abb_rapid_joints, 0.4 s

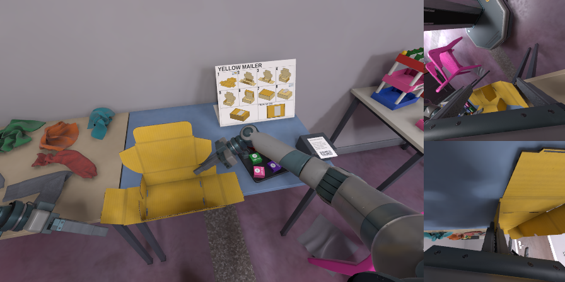R joints 40 29 -52 70 106 -66 108, 620 -60 822, -8 85 -52, -99 1 17, 2. L joints 60 75 -91 117 104 -45 -1, 432 288 886, 1 -60 -80, 47 71 -53, 128. Torso joints 788. Base. Camera 132 -16 1514, 67 -15 -73, -21 -98 0
T_ROB_R: MoveAbsJ [40.3,28.5,-51.7,70.0,106.5,-65.8,108.1], vmax, fine, tool0;
T_ROB_R: g_MoveTo 2.4;
T_ROB_L: MoveAbsJ [60.3,74.9,-90.7,117.3,103.6,-44.6,-1.3], vmax, fine, tool0;
T_ROB_L: g_MoveTo 128.0;
Set_torso [788.4];
Set_base [0.0,0.0,0.0];

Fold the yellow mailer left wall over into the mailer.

T_ROB_R: MoveAbsJ [40.0,28.2,-52.0,69.4,106.4,-65.9,107.6], vmax, fine, tool0;
T_ROB_R: g_MoveTo 0.0;
T_ROB_L: MoveAbsJ [56.8,70.4,-92.3,110.6,104.3,-41.4,-6.5], vmax, fine, tool0;
